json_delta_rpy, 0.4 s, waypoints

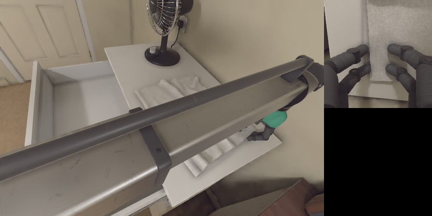R 111 -1067 181, 0 0 -100, 98 18 0, 27, tips 18 -21 147, 18 22 146, -18 20 147, -18 -20 147. Camera 13 -608 602, 55 -37 -75, -43 -89 12

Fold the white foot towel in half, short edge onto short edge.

{"arm": {"position": {"x": -0.1, "y": -0.1, "z": 0.3}, "grip": 0.10, "thumb": {"thumb_x": 0.0, "thumb_y": 8.6, "thumb_z": -0.2}, "index": {"index_x": 0.0, "index_y": -8.1, "index_z": 0.9}, "middle": {"middle_x": 0.0, "middle_y": -9.3, "middle_z": 0.1}, "ring": {"ring_x": 0.0, "ring_y": 8.0, "ring_z": 0.0}}}
